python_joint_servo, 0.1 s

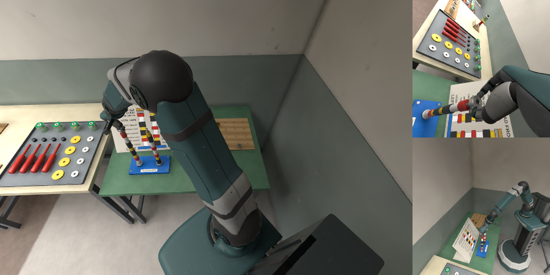R joints -12 28 104 10 -16, 642 127 1051, 7 -16 -98, 91 42 0, 12, tips 15 27 124, 15 64 125, 7 45 63. Torso joints 700. Base. Head -36 52. Camera 2 129 1645, 50 -36 -78, -58 -81 0
arm.servo_j([-0.205, 0.483, 1.813, 0.182, -0.287])
arm.gripper.move(0.012)
arm.move_thumb(0.015, 0.027, 0.124)
arm.move_index(0.015, 0.064, 0.125)
arm.move_middle(0.007, 0.045, 0.063)
torso.move(0.700)
base.move(0.000, 0.000, 0.000)
head.move(-0.621, 0.902)

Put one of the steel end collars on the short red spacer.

arm.servo_j([-0.205, 0.487, 1.816, 0.176, -0.287])
arm.gripper.move(0.000)
arm.move_thumb(0.015, 0.039, 0.121)
arm.move_index(0.017, 0.052, 0.121)
arm.move_middle(0.007, 0.045, 0.064)
